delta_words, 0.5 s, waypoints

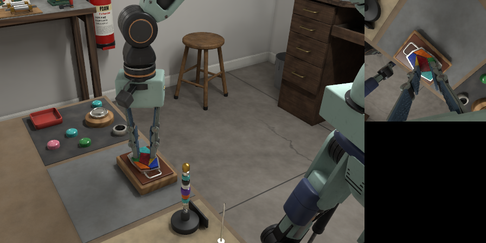R -81 487 681, 0 100 0, -100 0 2, 26. Base. Camera 548, 0 52 85, 100 -1 0

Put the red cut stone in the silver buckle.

R up 10 tipaway 0 open 41 B500500500
